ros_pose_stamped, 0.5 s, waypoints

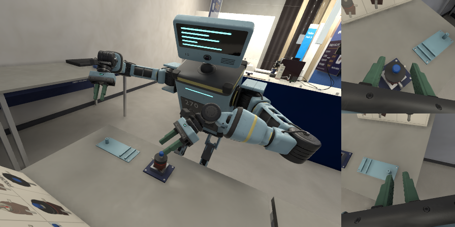R 573 -312 197, 53 41 -74, 60 -80 -1, 19. L 559 70 122, 61 -47 -64, -63 -78 -3, 50. Base. Camera 947 310 486, -77 -46 -44, -57 81 13
right_pose: {position: {x: 0.5734, y: -0.3121, z: 0.1974}, orientation: {x: -0.885, y: -0.294, z: -0.341, w: 0.117}}
right_gripper: {position: 0.0186}
left_pose: {position: {x: 0.5586, y: 0.0698, z: 0.1223}, orientation: {x: 0.852, y: -0.306, z: 0.404, w: 0.130}}
left_gripper: {position: 0.0497}
base: {forward: 0.0000, left: 0.0000, turn_left: 0.000}

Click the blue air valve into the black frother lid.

right_pose: {position: {x: 0.5733, y: -0.3120, z: 0.1972}, orientation: {x: -0.885, y: -0.294, z: -0.341, w: 0.117}}
left_pose: {position: {x: 0.5226, y: 0.0971, z: 0.1875}, orientation: {x: 0.870, y: -0.305, z: 0.366, w: 0.128}}
base: {forward: 0.0001, left: 0.0000, turn_left: 0.000}
